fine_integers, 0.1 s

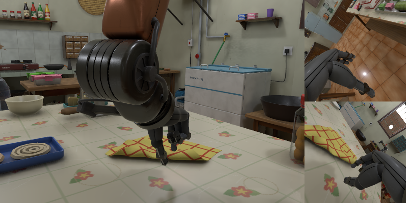R 178 -477 54, -24 -10 -97, -89 -38 26, 17, tips 12 19 105, 14 60 107, 5 37 62, -8 34 55. L 614 -6 243, 0 0 -100, -100 0 0, 81, tips 13 10 103, 18 -89 104, 3 -89 105, -11 -90 102. Camera 437 -160 232, -56 -80 -21, -82 57 1
17847,-47670,5407,24376,-16003,-2078,1693,1195,1872,10453,1443,5983,10727,512,3668,6235,-825,3373,5491,61417,-612,24258,22211,-22212,-17,8060,1260,1028,10332,1776,-8899,10427,338,-8948,10526,-1057,-9014,10208

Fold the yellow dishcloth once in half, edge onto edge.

16702,-47908,6830,25044,-17555,-917,2077,1195,1672,10453,1301,6270,10587,513,3675,6275,-824,3375,5503,61398,-600,24274,22214,-22214,-6,8060,1260,1028,10332,1776,-8899,10427,338,-8948,10526,-1057,-9014,10208
